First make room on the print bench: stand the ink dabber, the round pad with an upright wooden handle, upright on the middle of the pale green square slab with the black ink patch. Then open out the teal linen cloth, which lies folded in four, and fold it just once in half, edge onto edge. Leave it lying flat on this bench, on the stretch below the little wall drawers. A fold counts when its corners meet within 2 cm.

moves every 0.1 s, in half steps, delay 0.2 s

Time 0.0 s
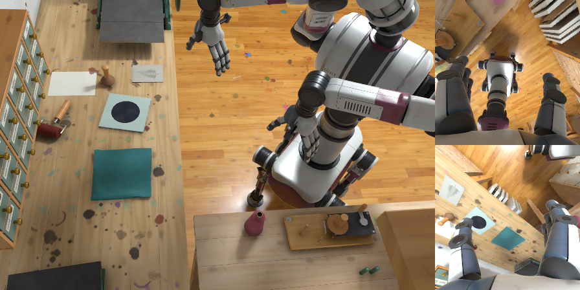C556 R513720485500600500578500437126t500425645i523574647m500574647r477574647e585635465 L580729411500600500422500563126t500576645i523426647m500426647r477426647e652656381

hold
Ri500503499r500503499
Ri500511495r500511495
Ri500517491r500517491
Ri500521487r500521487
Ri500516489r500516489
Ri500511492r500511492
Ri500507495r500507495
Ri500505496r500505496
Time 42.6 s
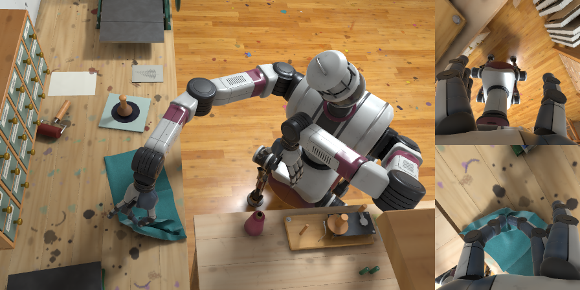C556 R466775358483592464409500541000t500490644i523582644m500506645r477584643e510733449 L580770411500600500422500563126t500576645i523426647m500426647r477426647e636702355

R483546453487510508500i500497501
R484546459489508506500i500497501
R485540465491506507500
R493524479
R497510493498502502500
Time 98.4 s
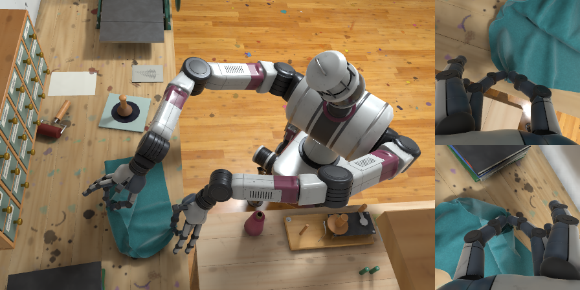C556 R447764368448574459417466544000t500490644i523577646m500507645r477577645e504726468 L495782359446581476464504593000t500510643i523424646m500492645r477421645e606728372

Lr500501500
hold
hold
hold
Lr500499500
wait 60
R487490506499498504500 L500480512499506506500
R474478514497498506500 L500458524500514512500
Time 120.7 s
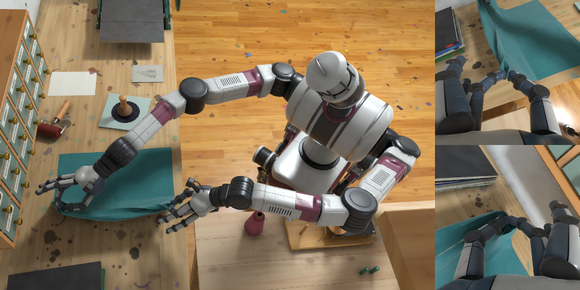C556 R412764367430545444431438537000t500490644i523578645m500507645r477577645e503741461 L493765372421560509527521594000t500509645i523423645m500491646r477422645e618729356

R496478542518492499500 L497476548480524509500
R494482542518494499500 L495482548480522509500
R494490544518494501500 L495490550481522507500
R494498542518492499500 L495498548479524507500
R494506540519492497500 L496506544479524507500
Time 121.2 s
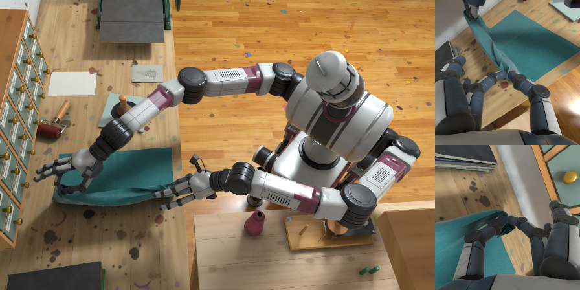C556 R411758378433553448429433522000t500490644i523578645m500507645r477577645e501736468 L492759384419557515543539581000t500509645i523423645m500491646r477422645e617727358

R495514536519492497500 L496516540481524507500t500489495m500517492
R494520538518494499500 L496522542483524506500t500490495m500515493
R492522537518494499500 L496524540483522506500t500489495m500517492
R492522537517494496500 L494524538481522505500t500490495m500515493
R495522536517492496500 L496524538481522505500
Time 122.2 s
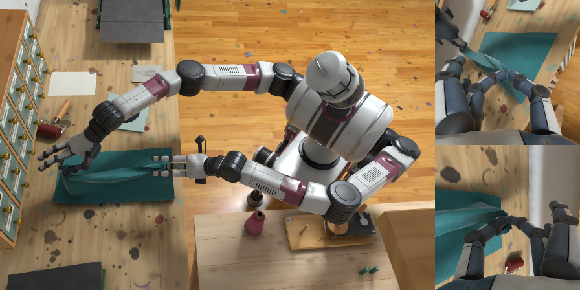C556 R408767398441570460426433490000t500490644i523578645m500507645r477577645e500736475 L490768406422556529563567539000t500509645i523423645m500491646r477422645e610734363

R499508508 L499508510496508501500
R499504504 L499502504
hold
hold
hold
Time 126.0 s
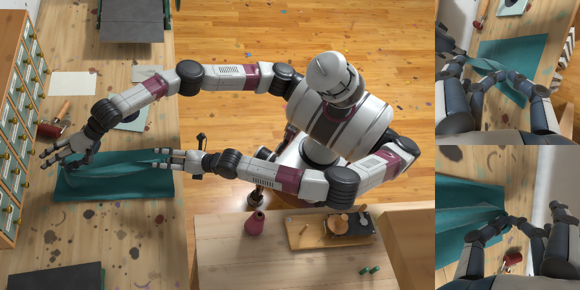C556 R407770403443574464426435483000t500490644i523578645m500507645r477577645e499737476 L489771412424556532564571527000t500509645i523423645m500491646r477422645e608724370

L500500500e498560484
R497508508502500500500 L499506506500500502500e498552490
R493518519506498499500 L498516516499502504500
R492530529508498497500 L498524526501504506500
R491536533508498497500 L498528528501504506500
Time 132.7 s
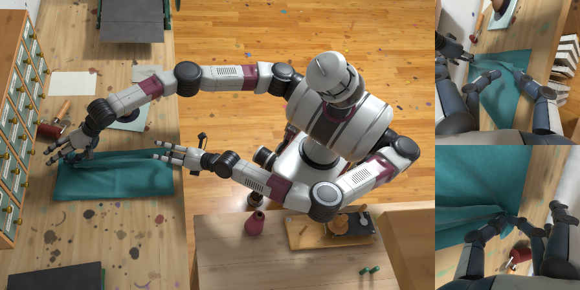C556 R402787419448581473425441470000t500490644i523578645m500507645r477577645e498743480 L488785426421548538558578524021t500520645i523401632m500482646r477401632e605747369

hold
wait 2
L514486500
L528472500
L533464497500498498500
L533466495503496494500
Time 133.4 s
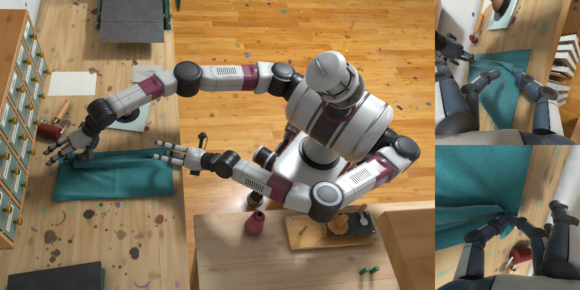C556 R402788419448581473425441470000t500490644i523578645m500507645r477577645e498743480 L489784426421548538558577525024t500522645i523399630m500480647r477400631e605746368

L536462491506488487500
R500500500 L541456486509482481500
L545448482509478477500
L546448478510476475500
L540452478511474477500
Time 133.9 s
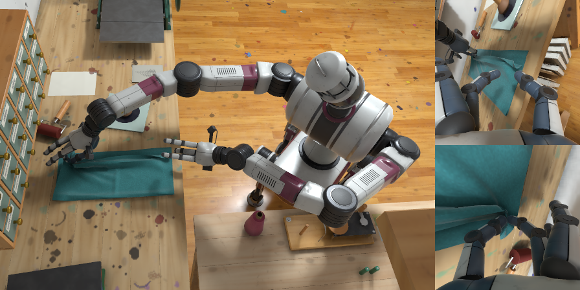C556 R402788419448581473425441470000t500490644i523578645m500507645r477577645e498743480 L497776424421551534561573531024t500522645i523399630m500480647r477400631e611737362

L535460479513474480500
L532460476515472482500
L532460476513472482500
L530460476513472484500
L530462478512476486500
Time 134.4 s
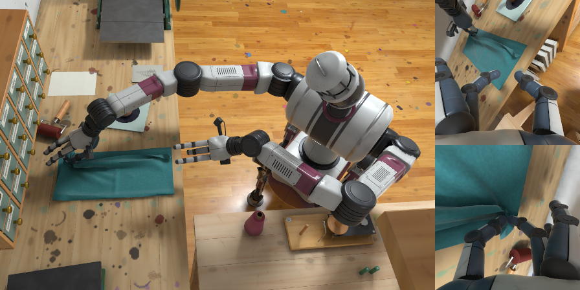C556 R402787419448581473425441470000t500490644i523578645m500507645r477577645e498743480 L509762418426564522563555555024t500522645i523399630m500480647r477400631e617725359

L523470481510480487500
L516478486507486491500
L509488493503492494500
hold
hold
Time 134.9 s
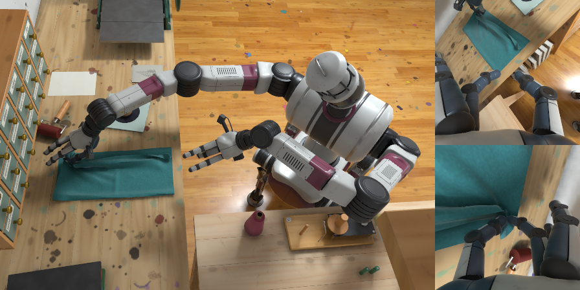C556 R402787420448581473425441470000t500490644i523578645m500507645r477577645e498743480 L516754412430570514556541572024t500522645i523399630m500480647r477400631e621717358

hold
hold
R499502496
R497504492
R496506489
R496504489
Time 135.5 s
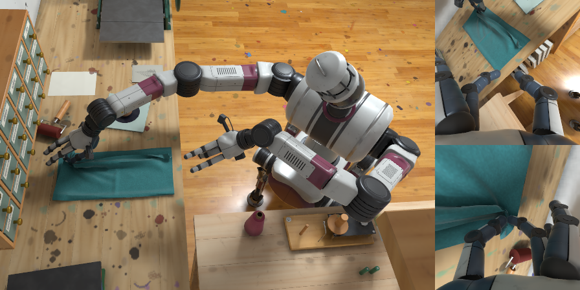C556 R402787419448581473425441470000t500490644i523578645m500507645r477577645e498743480 L516753412431571513555540573024t500522645i523399630m500480647r477400631e621716358

hold
hold
hold
hold
Ri500501500r500501499
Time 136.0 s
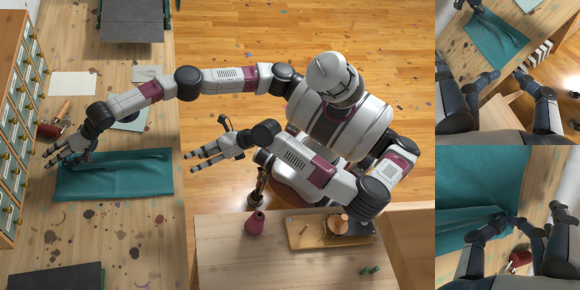C556 R401788417448581473425441470000t500490644i523578645m500507645r477577645e499744476 L516753412431571513556540573024t500522645i523399630m500480647r477400631e621716358

Rt500504498i500508496m500494497r500508496
Rt500495500i500517490m500505500r500514492
Rt500489500i500517490m500513501r500519489
Rt500488501i500513491m500514502r500516489
Rt500491501i500511491m500510501r500512491
Rt500496500m500504500
Ri500505496
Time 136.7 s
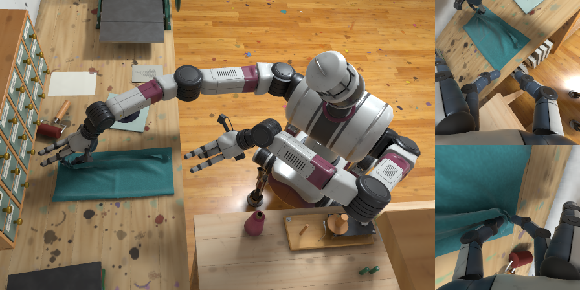C556 R401788417448581473425441470016t500482644i523595635m500516646r477597634e499744476 L516753412431571513556540573024t500522645i523399630m500480647r477400631e621716358

hold
hold
hold
hold
R500480500
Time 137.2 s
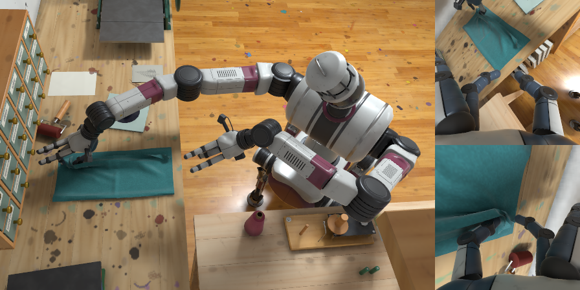C556 R401788417448581473425441470024t500478645i523603629m500520646r477602630e499744476 L516753412431571513556540573024t500522645i523399630m500480647r477400631e621716358

R500460500
R502452502498504500500
R505458505494512497500
R505466507487526492500
R507470509480538487500
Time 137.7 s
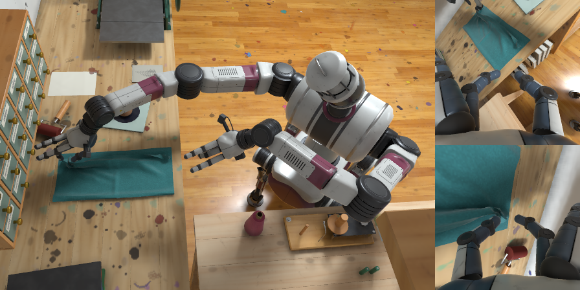C556 R402781418447580473424441473024t500478645i523603629m500520646r477602629e499741476 L516753412431571513555540573024t500522645i523399630m500480647r477400631e621716358

R510472512476544486500 L500500500
R512476516476546486500
R512480514476546486500
R512486512474546486500
R513488510474546486500
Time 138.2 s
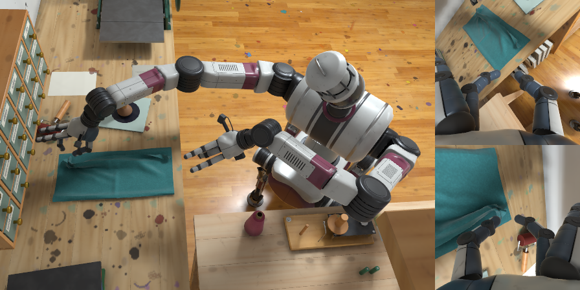C556 R404773421447582477415449513024t500478645i523603629m500520646r477602629e499737480 L516753412431571513556540573024t500522645i523399630m500480647r477400631e621716358

R511490510474546486500
R513490510476546486500 L500500500
R513492510476546486500
R513490510475544488500
R511492510477542489500
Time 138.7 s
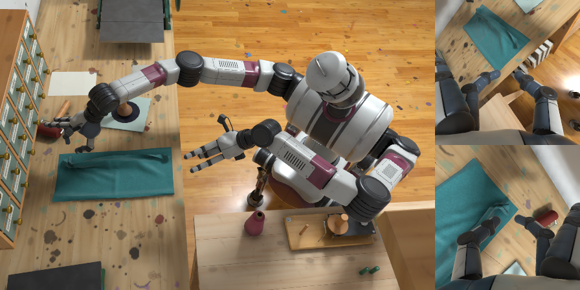C556 R407770423448583480425467557024t500478645i523603629m500520646r477602629e498735485 L516753412431571513556540573024t500522645i523399630m500480647r477400631e621716358

R509494509481534489500
R507496505487524492500
R504498503492514497500
hold
hold
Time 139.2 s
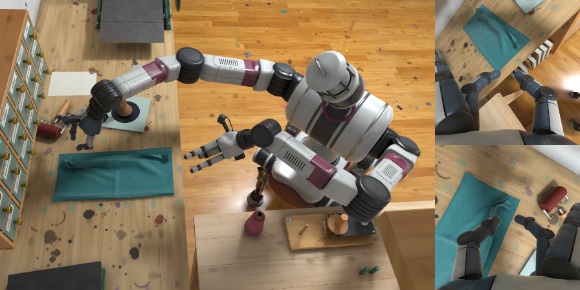C556 R410769426449584481445485582024t500478645i523603629m500520646r477602629e498734488 L516753412431571513556540573024t500522645i523399630m500480647r477400631e621716358

hold
R496504501504494503500
R492510501507488507500
R486518502510482512500
R482522501514478514500
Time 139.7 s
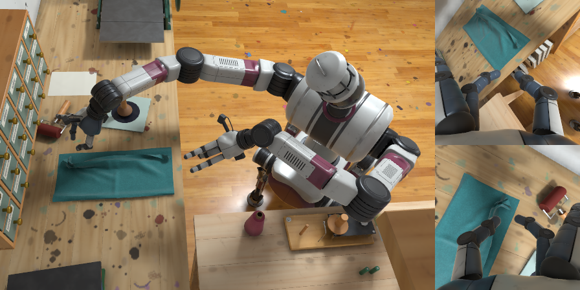C556 R409769426449584481444484582024t500478645i523603629m500520646r477602629e498734488 L516753412431571513556540573024t500522645i523399630m500480647r477400631e621716358

R477524503516474516500
R477524503515474518500
R477524503515474518500
R478524501515474518500
R477522503514474516500
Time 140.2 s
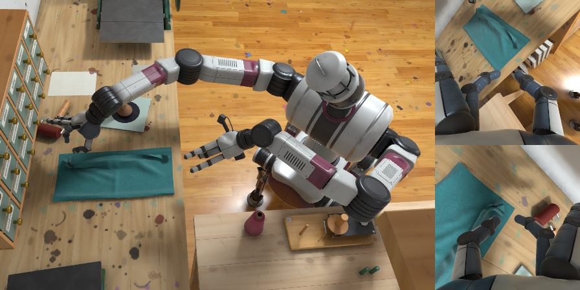C556 R404774426442579480433467566024t500478645i523603629m500520646r477602629e498737489 L516753412431571513556540573024t500522645i523399630m500480647r477400631e621716358

R481520503512478516500
R485516504510484512500
R490510501507488509500
R494506499
hold
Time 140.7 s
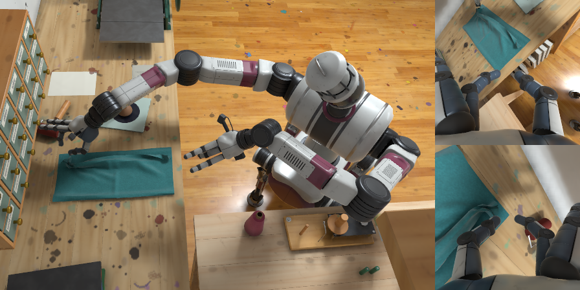C556 R399780427435573477427449545024t500478645i523603629m500520646r477602629e498740491 L516753412431571513556540573024t500522645i523399630m500480647r477400631e621716358

R500500500500500500500
hold
R500502500
R492514501495504503500
R483526504491508507500
R485530504491508505500
R492528501495506503500
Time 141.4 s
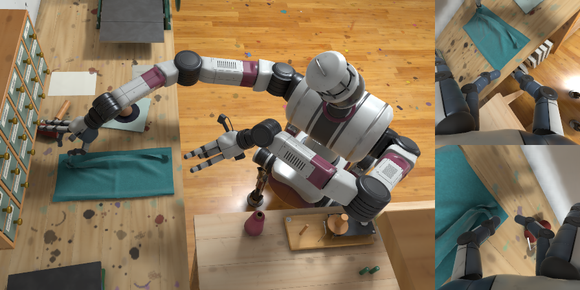C556 R398781427434571476427448545024t500478645i523603629m500520646r477602629e497741491 L516753412431571513556540573024t500522645i523399630m500480647r477400631e621716358

R496528499
R498526500e500518498
R500518500
hold
Rt500499501
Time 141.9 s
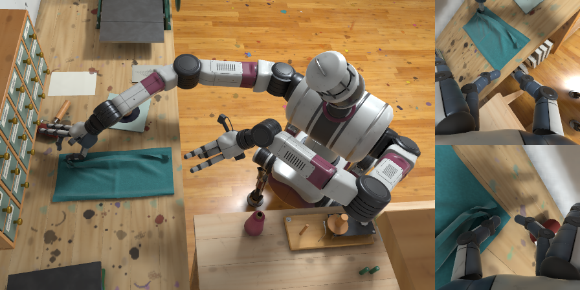C556 R395789427431568476431447550024t500478645i523603629m500520646r477602629e497745491 L516753412431571513556540573024t500522645i523399630m500480647r477400631e621716358

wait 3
Rt500498501
Rt500497501
hold
hold
R491504505
R483504508t500496501
R478504509
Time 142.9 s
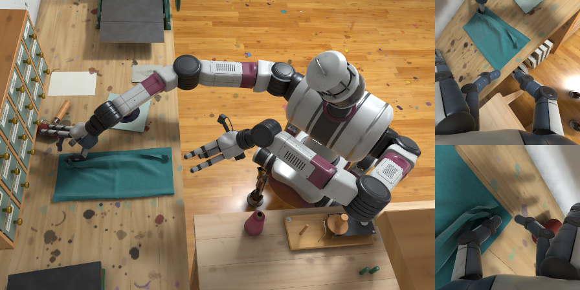C556 R395789427431568476431448550023t500479645i523603629m500520646r477602629e497746491 L516753412431571513555540573024t500522645i523399630m500480647r477400631e621716358

R476504511500500500500
R476504511
R476504511
R478506509
R480506509
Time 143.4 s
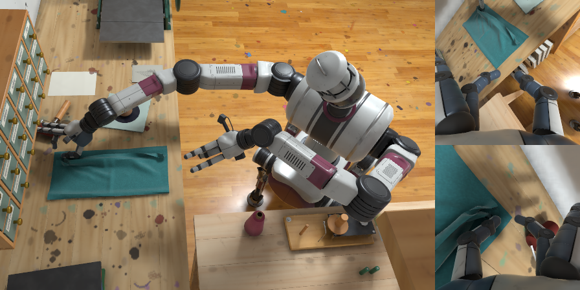C556 R390789429431568475431448550024t500479645i523603629m500520646r477602629e498747486 L516753412431571513555540573024t500522645i523399630m500480647r477400631e621716358

R487506506
hold
hold
R498484502t500496502
R502464502
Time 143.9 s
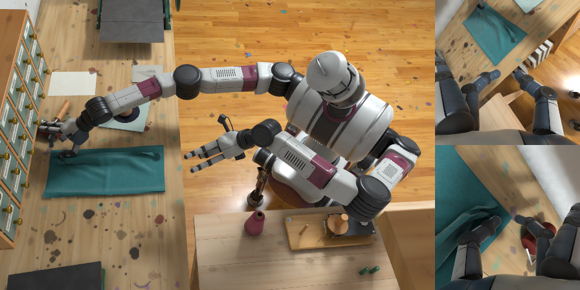C556 R387789430431568475431448550024t500479645i523603629m500520646r477602629e498748481 L516753412431571513555540573024t500522645i523399630m500480647r477400631e621716358

R519454507498506498500t500498501
R540460516495512493500t500502499
R548474519493512493500
R546484517493512493500
R529492508
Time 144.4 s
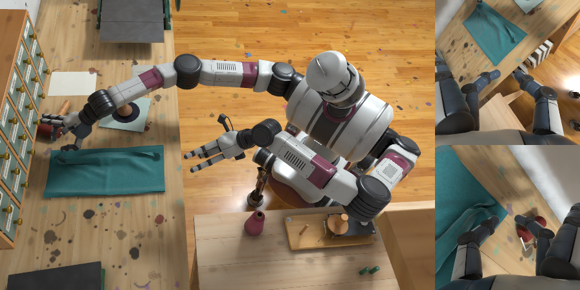C556 R392781433431569478432451555026t500476646i523603629m500520646r477602629e497743489 L516753412431571513556540573024t500522645i523399630m500480647r477400631e621716358

R512496504
hold
hold
R521498497497506495500t500498500m500503500 L508498497502494498500
R543494494493514491500 L517496494505488495500e507494497
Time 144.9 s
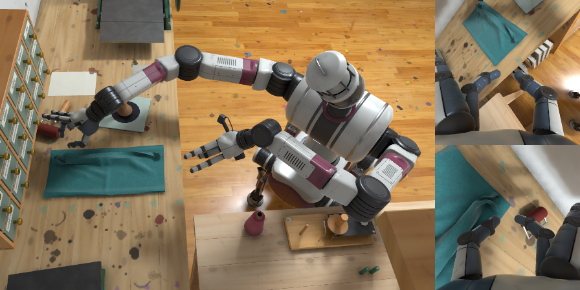C556 R397779435432570479434454559025t500478645i523603629m500520646r477602629e498741498 L516753412431571513556540573024t500522645i523399630m500480647r477400631e621716358

R564490491490520486500t500498500 L527494492507480491500e511490496
R578488489488524482500 L536494489510476489500
R589488489489528480500 L542492486510472489500
R593486487487530480500 L546490487512468488500
R593488487487530480500 L546490487512468486500
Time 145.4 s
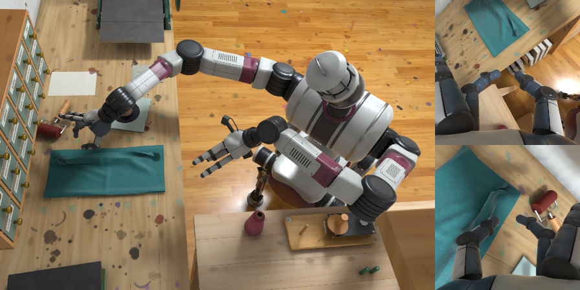C556 R412777433437576484440465572030t500476645i523603629m500523646r477602629e499739504 L523752410434575507546532583024t500522645i523399630m500480647r477400631e623714357

R591488489487528480500 L544490486512468486500
R593490489489528480500 L544492486510468485500
R596492490489528478500 L546492487510468487500
R602498491491528478500e501500504 L547490485512468488500
R604502493493526481500 L545490484512468486500
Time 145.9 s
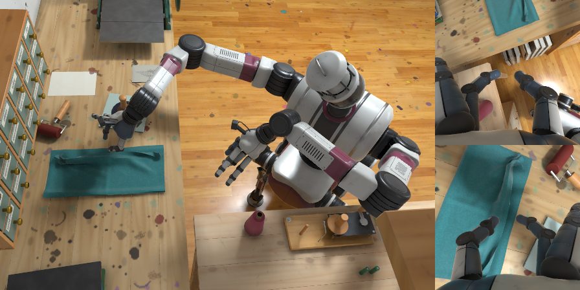C556 R437774430446584490457484589030t500476645i523603629m500523646r477602629e500737508 L535750406442582497522519596024t500522645i523399630m500480647r477400631e629707357

R606506495495526481500 L544492486512470486500e513494494
R606506495495526481500 L544492486512470486500e506510489
R604506493495524481500 L545492484512468486500e508508489
R598502496496522483500 L544490486510468487500
R579504500498518486500 L540492490510472487500
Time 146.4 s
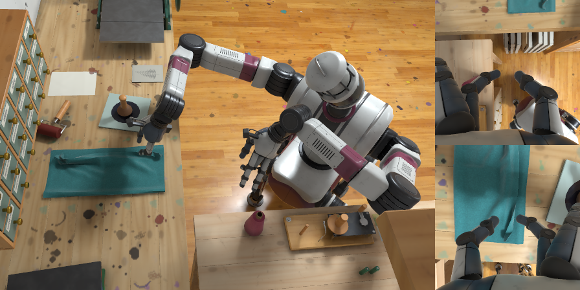C556 R464775429458591495478495597030t500476645i523603629m500523646r477602629e500737510 L547748402454588492495506600024t500522645i523399630m500480647r477400631e634705355

R555506496498512488500 L532494487510476489500
R527504496499506492500 L524496489507482491500
R510500499 L519494497503488494500
L508498499
hold
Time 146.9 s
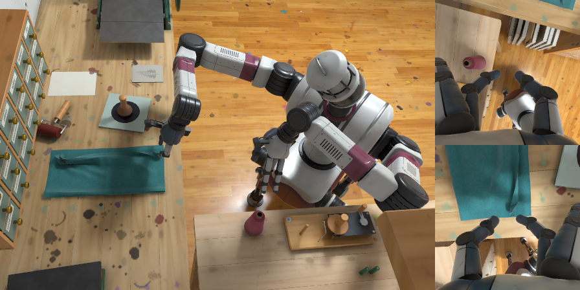C556 R479776429466594497489499599030t500476645i523603629m500523646r477602629e500736509 L557746399463593490473500596024t500522645i523399630m500480647r477400631e637703354

hold
hold
R498502498508502499500
R495508493518502499500
R493514491529500498500
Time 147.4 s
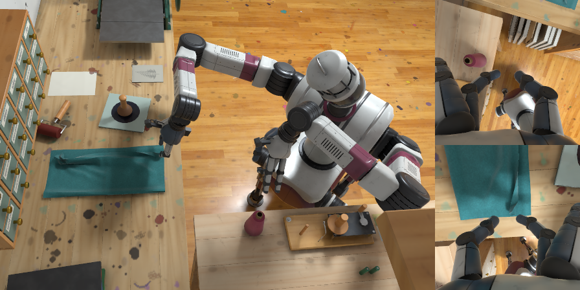C556 R479776429467594498489499599030t500476645i523603629m500523646r477602629e500735508 L557745399464593490472500596024t500522645i523399630m500480647r477400631e638702354

R491518491535500499500
R492520489537502497500e499476427
R494520489537502497500e503472428
R493518493530502500500e505480442
R494522497520500501500e504490460
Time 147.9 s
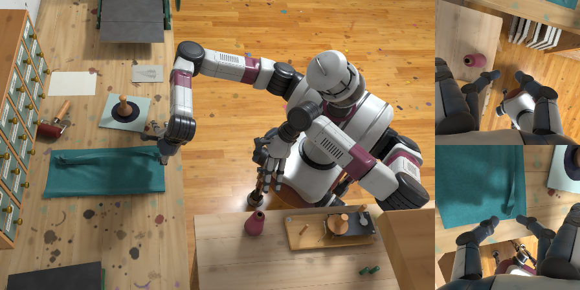C556 R478780427469592522490474596030t500476645i523603629m500523646r477602629e499732494 L557746399464593490472500596024t500522645i523399630m500480647r477400631e638702354

R497532504510500499500e503492482
R499538508e501496496
R497530520e499498518
R497514534e497504532
R498506540
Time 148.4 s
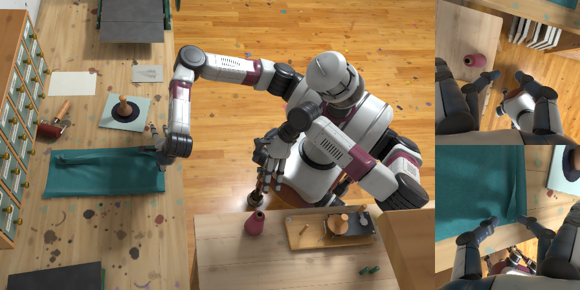C556 R476788428469588537490458590030t500476645i523603629m500523646r477602629e499729485 L557746399464593490472500596024t500522645i523399630m500480647r477400631e637703353

R498504540
R498500540
R498500542
R498500542
R498500542
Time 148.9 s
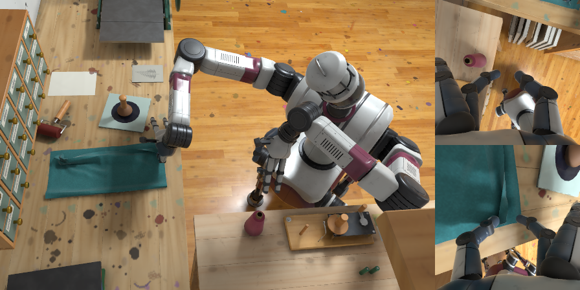C556 R476789438469588536490459591030t500476645i523603629m500523646r477602629e499730495 L557746399464593490472500596024t500522645i523399630m500480647r477400631e638703353

R498500542
R496496540t500499500
R497476532
R499456520500500500500
R504450499490500502500
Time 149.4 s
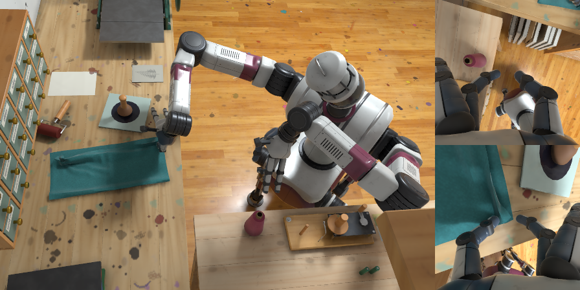C556 R475788449469588536490459591030t500476645i523603629m500523646r477602629e500732506 L557746399464593490472500596024t500522645i523399630m500480647r477400631e638703353

R507456477479498505500
R510470463471498508500e502506512
R511482455467498507500e502512516
R511490453465498507500e503506519
R513490453465498507500e504504517
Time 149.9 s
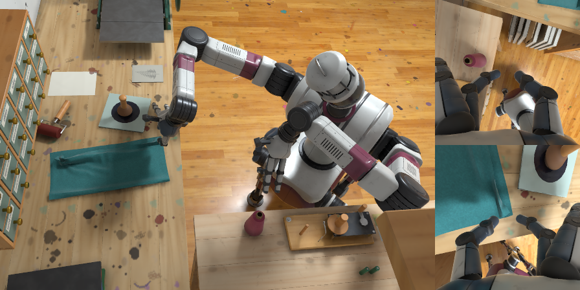C556 R477778444465591521491474596030t500475645i523603629m500523646r477602629e501730511 L557746399464593490472500596024t500522645i523399630m500480647r477400631e637703354

R512494461471498506500
R506498473479498505500
R502496486488498502500
hold
hold
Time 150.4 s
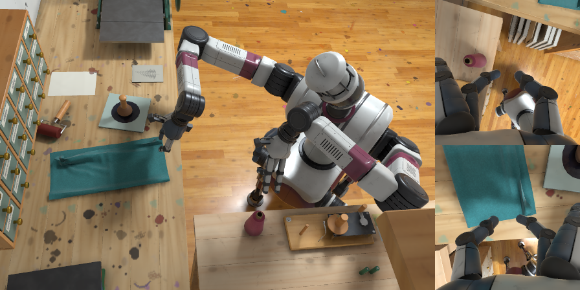C556 R479776434460592497490498599030t500475645i523603629m500523646r477602629e502732514 L557746399464593490472500596024t500522645i523399630m500480647r477400631e637703353

hold
hold
hold
R495516507501496494500t500505500m500496500
R488534514502490486500
R483544520503486478500t500505500m500496500
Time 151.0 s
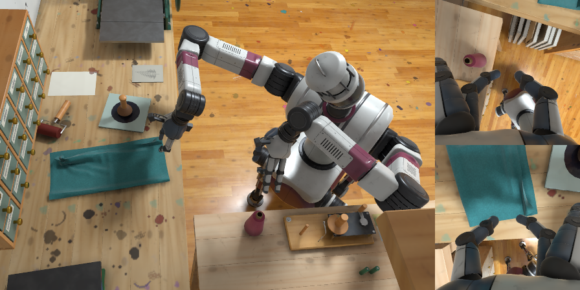C556 R479776434460592496489499599030t500475645i523603629m500523646r477602629e502732515 L557746399464593490472500596024t500522645i523399630m500480647r477400631e637703353

R483544520501486478500t500505500m500496500
R488540514500490484500t500504500m500496500
R492534511501494492500t500503499m500496499
R497532504t500510497i500498502m500486495r500498502
R500530502t500503499i500499500m500496499r500500499
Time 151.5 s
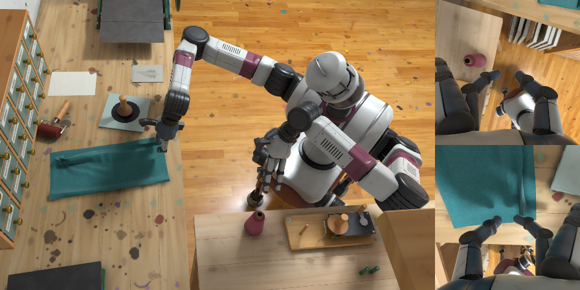C556 R476785438475597495480500598019t500481645i523603629m500518646r477602629e503737519 L557746399464593490472500596024t500522645i523399630m500480647r477400631e637703353

R500518500t500510496i500498502m500487495r500498502
Rt500497501i500502498m500506503r500502498
Rt500496502
Ri500503497
Ri500503497
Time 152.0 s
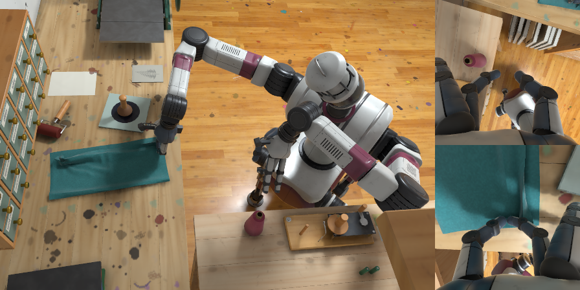C556 R476792439477597495478500598000t500489642i523600632m500507643r477600632e503738520 L557746399464593490472500596024t500522645i523399630m500480647r477400631e637703353

Rt500497501
R500502500t500496501m500502501
R500504500
Rt500496501m500503501
hold
Rt500496501
Rt500495502m500504501
Rt500493502m500506501
Rt500483501m500515501
R500504502t500473500m500525500
R499504506t500472500m500525500
